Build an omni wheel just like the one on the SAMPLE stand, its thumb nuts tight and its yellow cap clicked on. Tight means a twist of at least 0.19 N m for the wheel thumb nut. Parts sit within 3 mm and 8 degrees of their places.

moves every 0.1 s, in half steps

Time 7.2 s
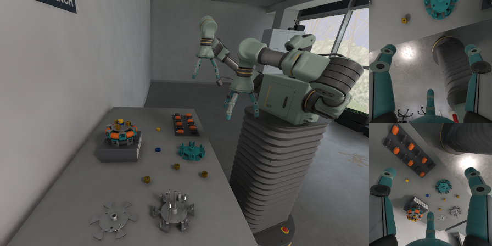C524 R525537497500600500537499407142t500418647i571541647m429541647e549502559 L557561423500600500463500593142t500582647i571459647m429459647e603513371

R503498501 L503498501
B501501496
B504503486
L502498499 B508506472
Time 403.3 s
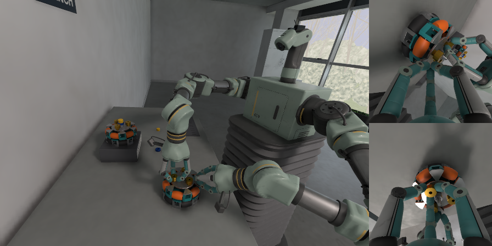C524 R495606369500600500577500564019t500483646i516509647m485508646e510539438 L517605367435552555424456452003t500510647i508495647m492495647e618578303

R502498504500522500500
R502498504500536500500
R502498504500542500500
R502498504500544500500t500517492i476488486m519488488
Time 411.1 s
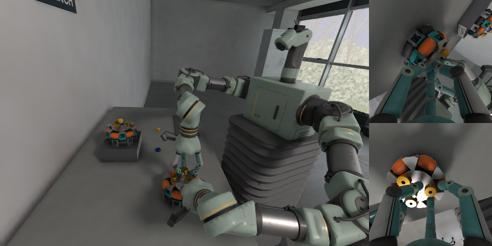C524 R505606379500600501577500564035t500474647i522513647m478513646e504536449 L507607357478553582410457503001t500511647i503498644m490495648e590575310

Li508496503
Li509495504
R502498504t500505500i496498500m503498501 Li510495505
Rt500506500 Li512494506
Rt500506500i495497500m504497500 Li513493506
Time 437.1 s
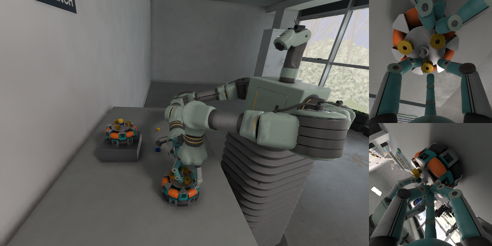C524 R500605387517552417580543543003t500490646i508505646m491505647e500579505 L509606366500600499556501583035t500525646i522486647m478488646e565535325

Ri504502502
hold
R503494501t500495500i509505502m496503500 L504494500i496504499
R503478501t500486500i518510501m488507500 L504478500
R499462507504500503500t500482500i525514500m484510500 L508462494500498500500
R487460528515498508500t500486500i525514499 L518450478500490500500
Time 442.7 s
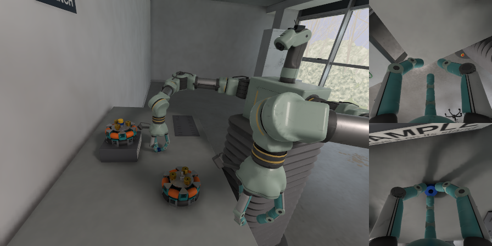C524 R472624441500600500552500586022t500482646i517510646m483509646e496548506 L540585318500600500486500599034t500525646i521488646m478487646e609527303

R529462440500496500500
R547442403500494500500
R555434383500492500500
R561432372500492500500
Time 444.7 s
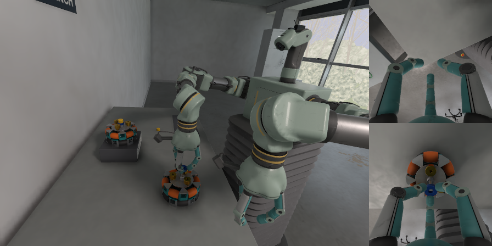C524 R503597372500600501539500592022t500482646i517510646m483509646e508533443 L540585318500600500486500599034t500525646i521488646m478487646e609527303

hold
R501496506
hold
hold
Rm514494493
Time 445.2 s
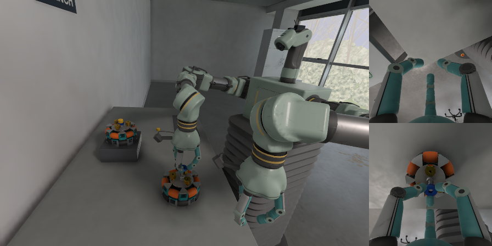C524 R502597373500600501539500592022t500482646i517510646m483509646e508533443 L540585318500600500485500599034t500525646i521488646m478487646e609527303

hold
hold
R501498502
R497500499498502501500
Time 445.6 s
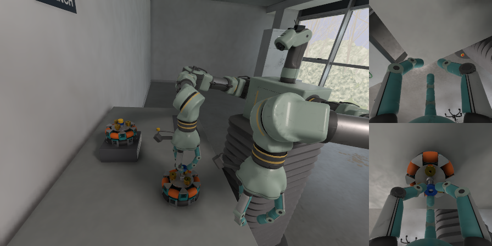C524 R502597373500600501539500592022t500482646i517510646m483510646e508533443 L540585318500600500485500599034t500525646i521488646m478487646e609527303

R497504499
R498508501
R501510502
R502510504
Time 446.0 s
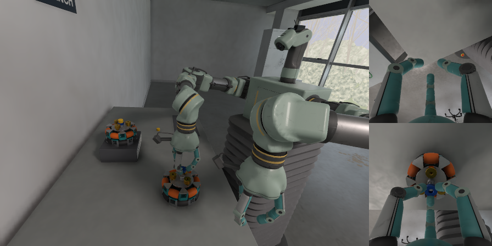C524 R502599372500600500540500592022t500482646i517510646m483510646e508534443 L540585318500600500485500599034t500525646i521488646m478487646e609527303

R502510504
R502510504
R502510504
R502510504
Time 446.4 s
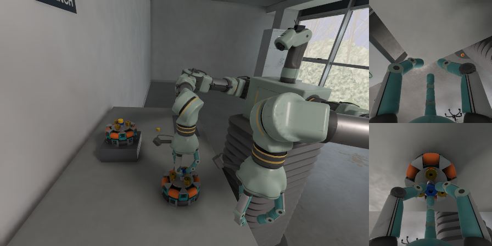C524 R502601372500600500540500592022t500482646i517510646m483510646e507536443 L540585318500600500485500599034t500525646i521488646m478487646e609527303

R501510502
R501510502
R502510504
R502510504
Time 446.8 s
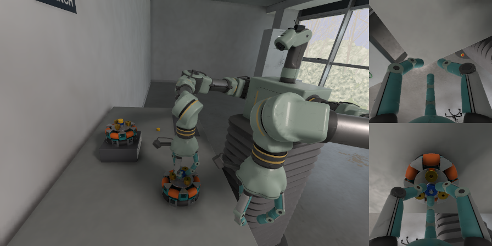C524 R502603372500600500540500592022t500483646i517510646m484510646e507537442 L540585318500600500486500599034t500525646i521488646m478487646e609527303

R502508504i486494494m513493494
hold
hold
Rt500507496i489495495m510494495
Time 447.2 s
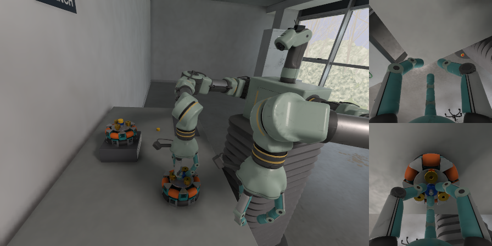C524 R502604372500600500540500592022t500483646i517510646m483510646e507538442 L540585318500600500485500599034t500525646i521488646m478487646e609527303

Rt500502499i496498499m503498499
R502500504499500498500t500499500i501500500m499500500
Rt500498500i502501500m498501500
Rt500497500i503502500m498502500
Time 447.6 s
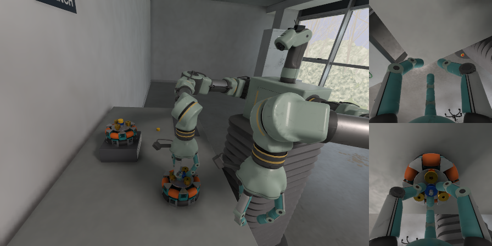C524 R502604372500600500540500592025t500481646i519511647m482510646e507538442 L540585318500600500485500599034t500525646i521488646m478487646e609527303

Rt500496500i503502500m497502500
Rt500495500i504502500m496503500
Rt500496500i502501500m497502500
Rt500497500
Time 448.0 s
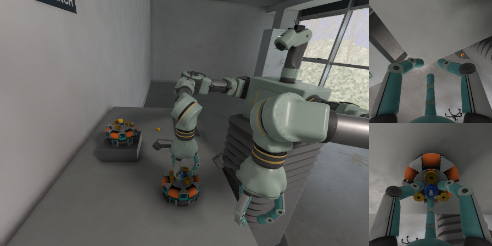C524 R502605372500600500540500592035t500475646i522513647m478513646e507538443 L540585318500600500486500599034t500525646i521488646m478487646e609527303

hold
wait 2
R502476504
R501456511
R492444535500502500500
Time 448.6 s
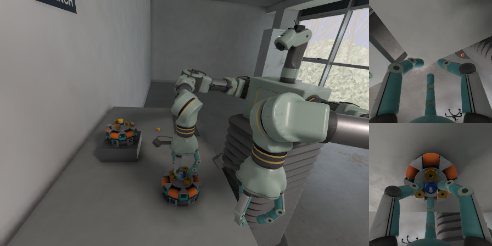C524 R502602372500600500540500592036t500474646i522513647m478513646e507536443 L540585318500600500485500599034t500525646i521488646m478487646e609527303

R483452566500504500500
R470470605500506500500
R461484633500508500500
R457496651500508500500
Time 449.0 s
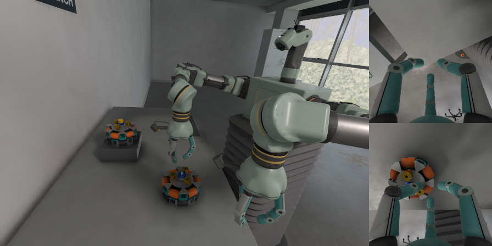C524 R496596390500600499543501590036t500474646i522513647m478513646e501531458 L540585318500600500485500599034t500525646i521488646m478487646e609527303

R456504654500508500500
R457510653500508500500
R459516652502510499500
R457518653502510499500
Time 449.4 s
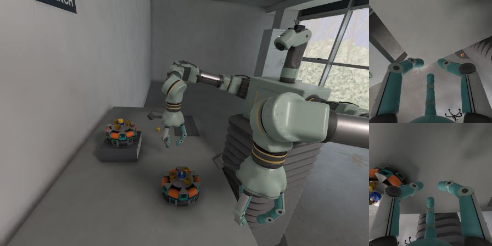C524 R489598416500600499548501588036t500474646i522513647m478513646e496531484 L540585318500600500485500599034t500525646i521488646m478487646e609527303

R457520651502510499500
R457522651500508500500
R457524651500508500500
R457528653502508499500
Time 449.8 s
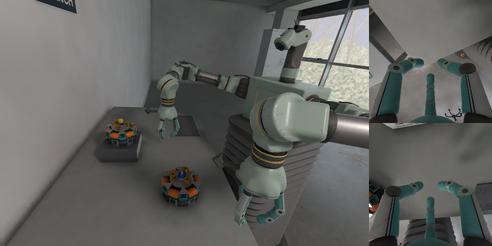C524 R482601439500600499552501586036t500474646i522513647m478513646e497534508 L540585318500600500485500599034t500525646i521488646m478487646e609527303

R457528651502510499500
R458530649503510501500
R458530649501508502500
R458532649501508502500
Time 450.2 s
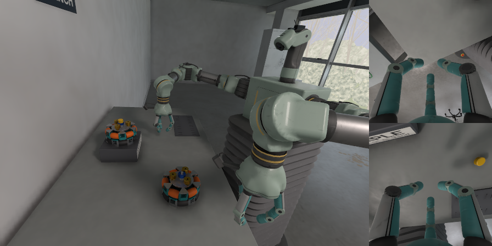C524 R473608468500600500557501582036t500474646i522513647m478513646e504538528 L540585318500600500485500599034t500525646i521488646m478487646e609527303

R458532649500508500500
R459534643500508500500
R462534631500508500500
R471530607
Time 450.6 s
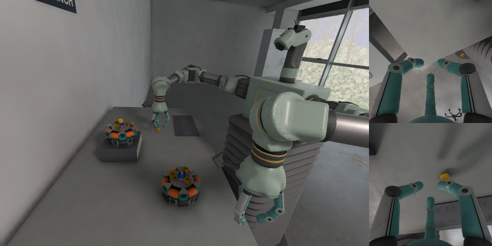C524 R467613489500600499560501580036t500474646i522513647m478513646e512542543 L540585318500600500485500599034t500525646i521488646m478487646e609527303

R479522576503506501500
R489510543
hold
hold
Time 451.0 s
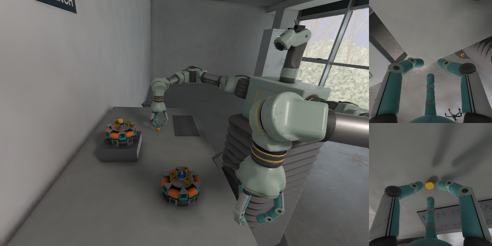C524 R464616500500600500562500578036t500474646i522513647m478513646e515544547 L540585318500600500485500599034t500525646i521488646m478487646e609527303

hold
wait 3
R503496496
hold
hold
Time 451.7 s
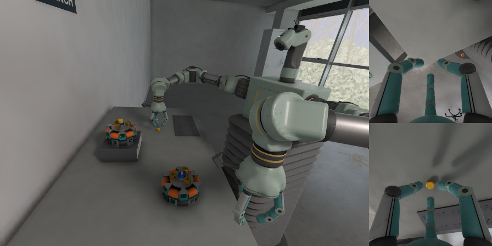C524 R464616499500600500562500578036t500474646i522513647m478513646e515544546 L540585318500600500486500599034t500525646i521488646m478487646e609527303

hold
hold
R504512500
R506526499499500498500
R506538499
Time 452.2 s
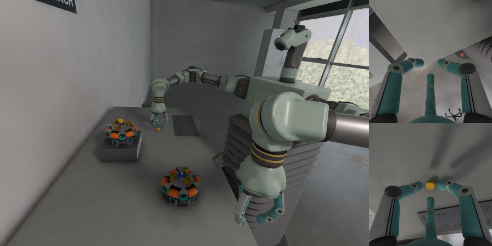C524 R464618499500600500562500578036t500474646i522513647m478513646e515545546 L540585318500600500485500599034t500525646i521488646m478487646e609527303

R504536500
R503524501
R503512501
hold
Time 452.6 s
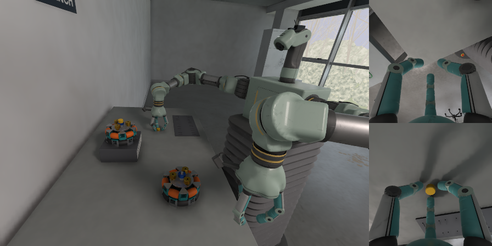C524 R464623499500600500562500578036t500474646i522513647m478513646e514547546 L539585318500600500485500599034t500525646i521488646m478487646e609527303

hold
hold
Rt500503500i496498500m503498500
Rt500504500m504498500
Ri496498500m504498500
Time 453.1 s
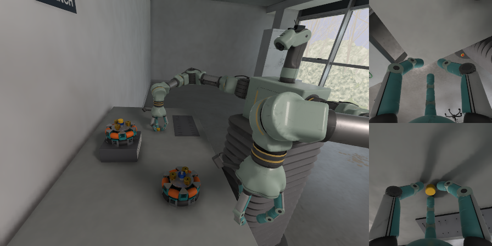C524 R464624499500600500562500578031t500477646i520512647m479512646e514547546 L540585318500600500485500599034t500525646i521488646m478487646e609527303

Rt500504500i495497500m504497500
Rt500504500m504497500
Ri495497500m504497500
R502496499t500504501i495497500m504498500
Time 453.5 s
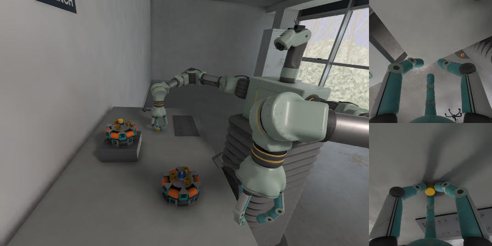C524 R465624499500600500562500578021t500481646i515509647m484509647e514547546 L540585318500600500485500599034t500525646i521488646m478487646e609527303

Rt500504501i495497500m504498500
Rt500502499i496498498m503498498
Rt500506496i490494494m510494495
Rt500511494i484491490m515491491
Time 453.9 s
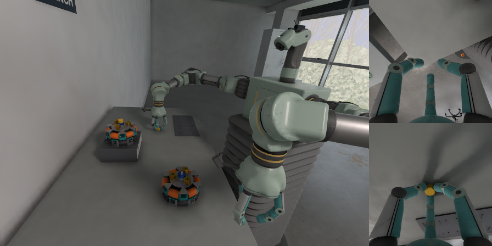C524 R464623499500600500562500578018t500482647i514508647m485508647e514547546 L540585318500600500485500599034t500525646i521488646m478487646e609527303

Rt500512494i484491490m516491491
hold
hold
R512486470500498500500i486491491
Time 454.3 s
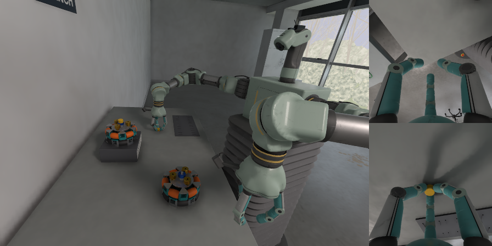C524 R464624499500600500562500578016t500483646i513508646m486508646e514547546 L540585318500600500485500599034t500525646i521488646m478487646e609527303

R524476433500496500500
R535462392500492500500
R542458369500492500500
R545454357500492500500
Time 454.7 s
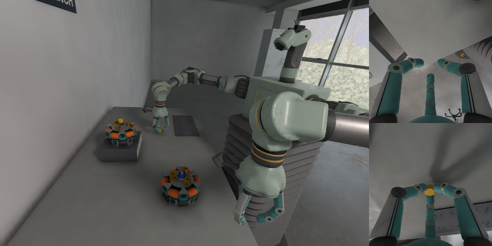C524 R469619484501600500559500580016t500483646i513507646m486508646e510545540 L540585318500600500485500599034t500525646i521488646m478487646e609527303

R546454354500492500500e450470409
R546456354500490500500e451474401
R549458355500490500500e454476393
R548458353498490501500e458476383
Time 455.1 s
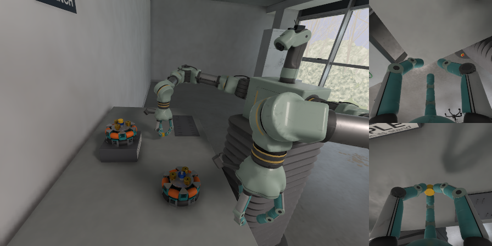C524 R476612459500600500555500584016t500483646i513507646m486508646e502540524 L540585318500600500485500599034t500525646i521488646m478487646e609527303

R548460353498492501500e463478376
R546460354498492501500
R548462353500492500500
R548462353500490500500
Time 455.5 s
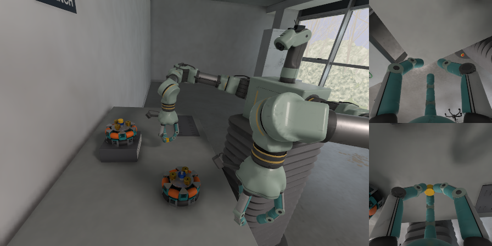C524 R484605433500600500551500586016t500483646i513507646m486508646e496536502 L540585318500600500485500599034t500525646i521488646m478487646e609527303

R548464353500490500500
R546464354498490501500
R548466353498492501500
R548468353498492501500
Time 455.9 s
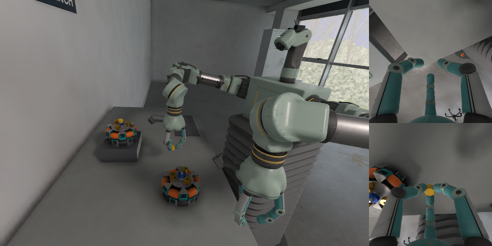C524 R492599407500600500546500589016t500483646i513507646m486508646e496533477 L540585318500600500485500599034t500525646i521488646m478487646e609527303

R547470356500492500500
R546476359498492501500
R544482369498492501500
R536494394498492501500t500512494i487491492
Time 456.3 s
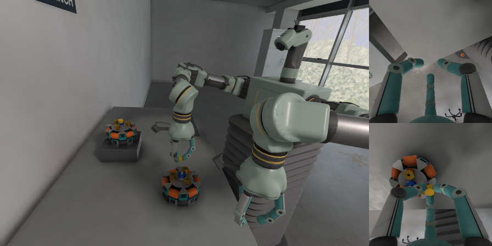C524 R500595382500600500541500591016t500483646i513507646m486508646e503531453 L540585318500600500485500599034t500525646i521488646m478487646e609527303

R525502426
R513506463
R505502487
hold
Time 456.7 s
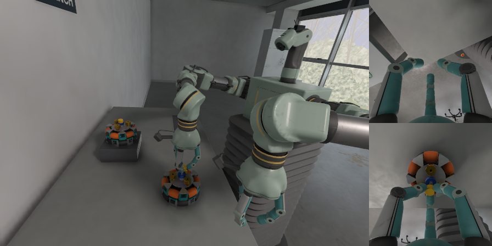C524 R503596372500600500539500592016t500483646i513507646m486508646e508532443 L540585318500600500485500599034t500525646i521488646m478487646e609527303

hold
hold
hold
hold
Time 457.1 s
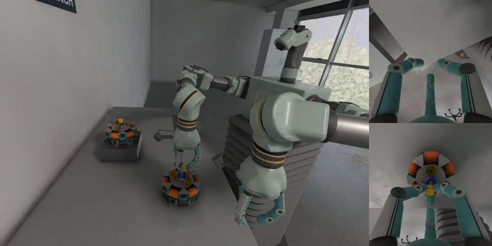C524 R503596372500600500539500592016t500483646i513507646m486508646e508532443 L540585318500600500486500599034t500525646i521488646m478487646e609527303

R503498505
hold
R501498506
hold
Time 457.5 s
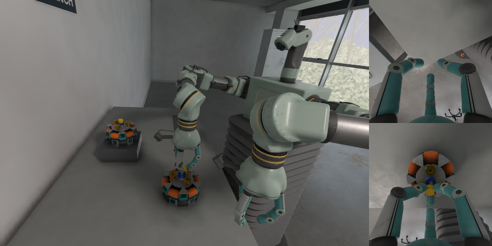C524 R503596372500600500539500592016t500483646i513507646m486508646e508532443 L540585318500600500485500599034t500525646i521488646m478487646e609527303

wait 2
R500498504
R498500505
R496502506m514490491
R497506504
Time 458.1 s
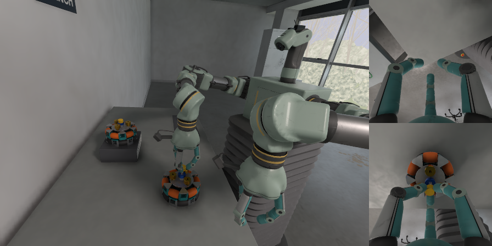C524 R502597373500600500539500592016t500483646i513507646m486508646e508532443 L540585318500600500485500599034t500525646i521488646m478487646e609527303

R499508503
R502510504
R502508504t500509496i492494496m509494495
R502508504
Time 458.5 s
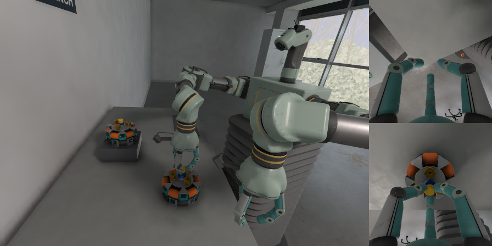C524 R502599373500600500539500592016t500482646i513507646m486507646e507533443 L540585318500600500486500599034t500525646i521488646m478487646e609527303

R502508504
R502510504i491494495
hold
R502502504
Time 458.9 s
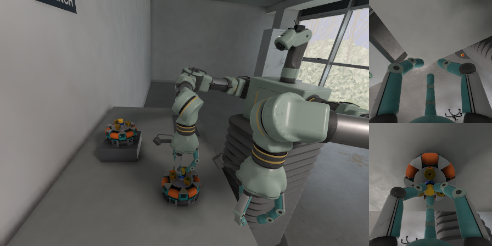C524 R502600373500600500539500592017t500483646i514507646m486508646e507535443 L540585318500600500485500599034t500525646i521488646m478487646e609527303

hold
R502498504
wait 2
R502498504t500513493i486491491m514491491
R502502504t500514492i484490490m516490490
R502504504t500515492
R502506504
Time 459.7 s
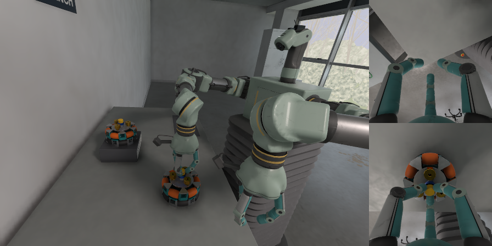C524 R502601373500600500539500592016t500483645i513507646m486508646e507535443 L540585318500600500485500599034t500525646i521488646m478487646e609527303

R502508504i483489489m517489489
R502510504t500517491i480488487m520487487
R501510502t500519489i478486485m522486485
R501512502t500520489i477486485m523486485
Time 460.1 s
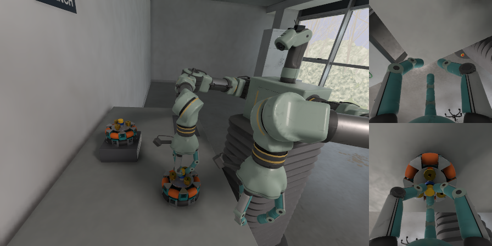C524 R502601373499600500539500592016t500483645i513507646m486507645e507535443 L540585318500600500485500599034t500525646i521488646m478487646e609527303

hold
Ri477485484
R502510504
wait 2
R502504504
R502500504
R502494504
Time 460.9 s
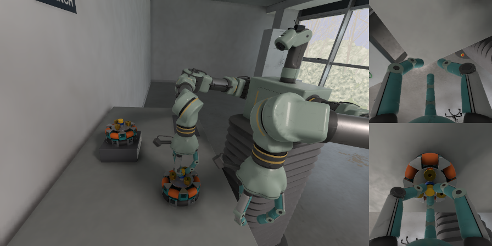C524 R502602373500600500539500592015t500483645i513507646m486508645e507535443 L540585318500600500485500599034t500525646i521488646m478487646e609527303

R502490504
hold
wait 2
R502496504
hold
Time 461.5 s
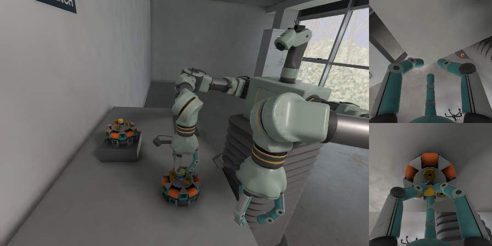C524 R502601373500600500539500592016t500483645i513507646m486508646e507535443 L540585318500600500485500599034t500525646i521488646m478487646e609527303

Rm523485484
hold
Rt500512494i486491491m514490491
Rt500502499i497498499m503498499
Rt500499500i501501500m499501500
Rt500498500i502501500m498501500
R502498504t500497500i503502500m497502500
Rt500497500
Ri502501500
Ri504502500m497502500
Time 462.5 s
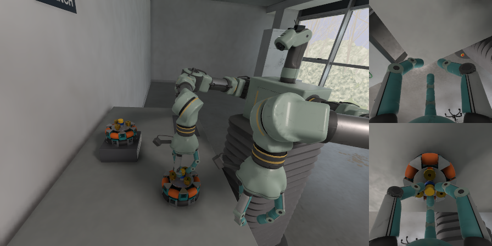C524 R502601373500600500539500592024t500479646i516510646m483510646e507535443 L540585318500600500485500599034t500525646i521488646m478487646e609527303

Rt500499500
Rt500499501i503502500
Rt500498501
hold
hold
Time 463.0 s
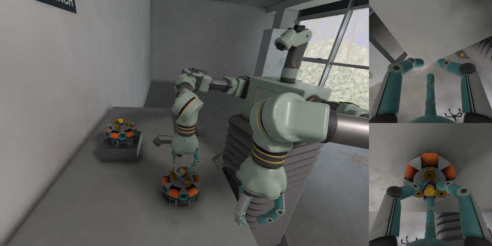C524 R502601373500600500539500592031t500476647i520512646m480511646e507535443 L540585318500600500486500599034t500525646i521488646m478487646e609527303

R502478504
R503458507
R502442523
R506438546499500498500
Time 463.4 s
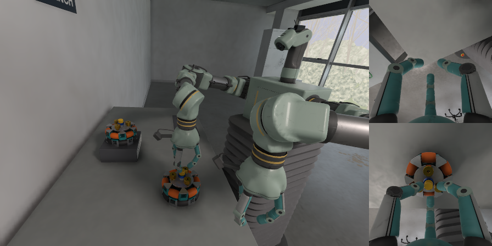C524 R502596374500600500539500592031t500476647i520512646m480511646e507532444 L540585318500600500486500599034t500525646i521488646m478487646e609527303

R506432574m499501500
R510424595
R509422602
R510424597
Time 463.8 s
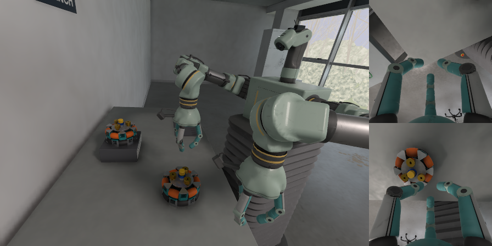C524 R503583390500600499539501592032t500476647i520512646m479512646e503523459 L540585318500600500486500599034t500525646i521488646m478487646e609527303

R510436577
R508450554
R506470531
hold
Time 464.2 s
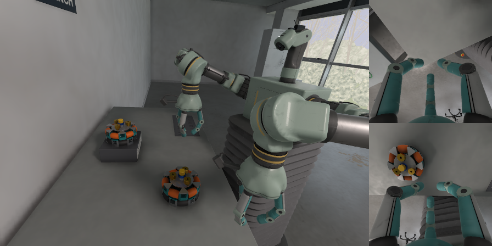C524 R504575398500600499539500592032t500476647i520512646m479512646e502516469 L540585318500600500485500599034t500525646i521488646m478487646e609527303

hold
R500498504
L502496504
hold
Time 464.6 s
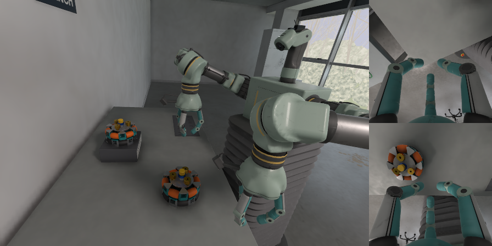C524 R504575398500600500539500592032t500476647i520512646m479512646e502516469 L540585318500600500486500599034t500525646i521488646m478487646e609527303

hold
hold
hold
hold
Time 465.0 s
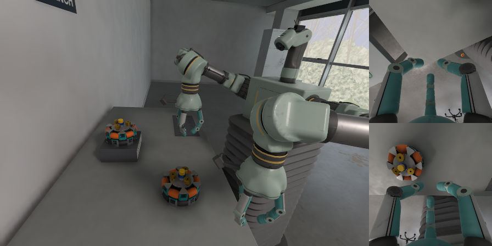C524 R504575398500600500539500592032t500476647i520512646m479512646e502516469 L540585318500600500486500599034t500525646i521488646m478487646e609527303

hold
hold
hold
hold
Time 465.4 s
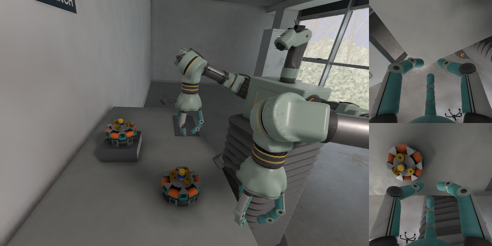C524 R504575398500600500539500592032t500476647i520512646m479512646e502516469 L540585318500600500486500599034t500525646i521488646m478487646e609527303

done
